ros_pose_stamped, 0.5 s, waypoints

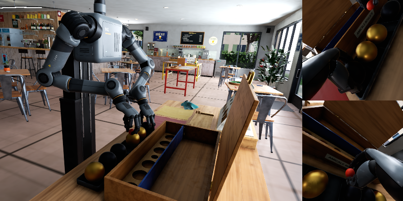R 355 -245 126, 3 -5 -100, 95 -32 5, 22, tips 17 26 124, 25 67 125, 6 63 125, -14 43 57. L 348 -4 48, 0 0 -100, -82 57 0, 66, tips 16 -6 124, 27 -88 125, 6 -89 124, -13 -40 61. Base. Camera 658 -1014 495, -26 93 -26, 96 29 6
right_pose: {position: {x: 0.3550, y: -0.2450, z: 0.1262}, orientation: {x: 0.813, y: 0.581, z: -0.001, w: 0.029}}
right_gripper: {position: 0.0224}
right_thumb: {thumb_x: 0.0169, thumb_y: 0.0262, thumb_z: 0.1235}
right_index: {index_x: 0.0253, index_y: 0.0669, index_z: 0.1251}
right_middle: {middle_x: 0.0056, middle_y: 0.0633, middle_z: 0.1248}
right_ring: {ring_x: -0.0136, ring_y: 0.0429, ring_z: 0.0570}
left_pose: {position: {x: 0.3483, y: -0.0041, z: 0.0477}, orientation: {x: 0.461, y: -0.887, z: 0.000, w: 0.001}}
left_gripper: {position: 0.0661}
left_thumb: {thumb_x: 0.0156, thumb_y: -0.0060, thumb_z: 0.1236}
left_index: {index_x: 0.0273, index_y: -0.0882, index_z: 0.1247}
left_middle: {middle_x: 0.0056, middle_y: -0.0890, middle_z: 0.1244}
left_ring: {ring_x: -0.0132, ring_y: -0.0403, ring_z: 0.0609}
base: {forward: 0.0000, left: 0.0000, turn_left: 0.000}

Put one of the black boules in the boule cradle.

right_pose: {position: {x: 0.3724, y: -0.2477, z: 0.1387}, orientation: {x: 0.892, y: 0.452, z: -0.001, w: 0.017}}
right_gripper: {position: 0.0072}
right_thumb: {thumb_x: 0.0179, thumb_y: 0.0367, thumb_z: 0.1215}
right_index: {index_x: 0.0243, index_y: 0.0598, index_z: 0.1230}
right_middle: {middle_x: 0.0056, middle_y: 0.0596, middle_z: 0.1232}
right_ring: {ring_x: -0.0136, ring_y: 0.0428, ring_z: 0.0560}
left_pose: {position: {x: 0.3489, y: -0.0042, z: 0.0478}, orientation: {x: 0.461, y: -0.887, z: 0.001, w: 0.000}}
left_gripper: {position: 0.0514}
left_thumb: {thumb_x: 0.0196, thumb_y: -0.0456, thumb_z: 0.1160}
left_index: {index_x: 0.0254, index_y: -0.0677, index_z: 0.1229}
left_middle: {middle_x: 0.0056, middle_y: -0.0708, middle_z: 0.1211}
left_ring: {ring_x: -0.0133, ring_y: -0.0413, ring_z: 0.0574}
base: {forward: 0.0001, left: 0.0000, turn_left: 0.000}
